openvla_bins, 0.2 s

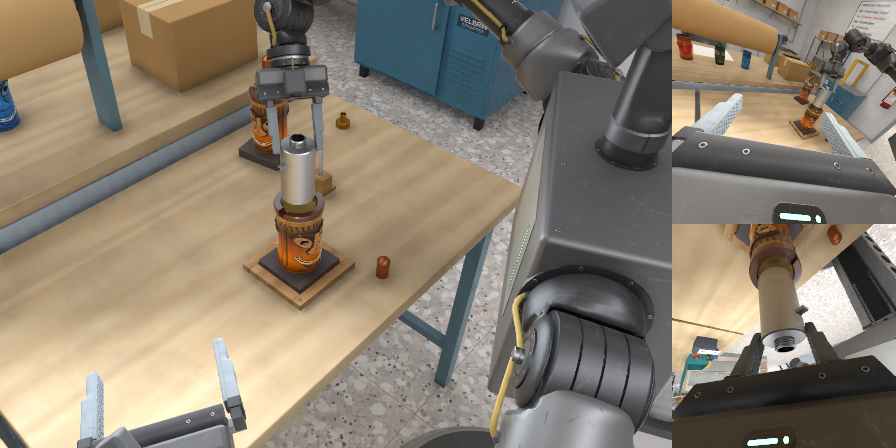R -62 -128 994, 9 99 12, 98 -11 18, 58. L -171 142 596, -28 -60 75, 96 -24 17, 110. Base. Camera 860, 4 -74 -67

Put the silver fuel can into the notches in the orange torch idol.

128 130 129 130 129 128 111 128 128 128 128 128 128 255 128 128 128
